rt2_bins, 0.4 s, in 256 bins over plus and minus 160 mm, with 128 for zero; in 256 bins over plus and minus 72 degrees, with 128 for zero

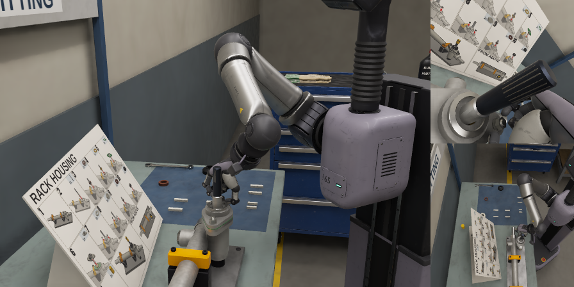R 384 -54 137, 0 0 -100, 39 -92 0, 15, tips 14 20 91, 15 59 92, 5 37 62, -8 34 55. Base. Camera 782 759 572, -41 -86 -31, -90 43 -1

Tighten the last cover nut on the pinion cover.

0 130 127 128 128 128 192 206 128 128 128 128 128 128 128 128 128 128 128 128 128 128 128
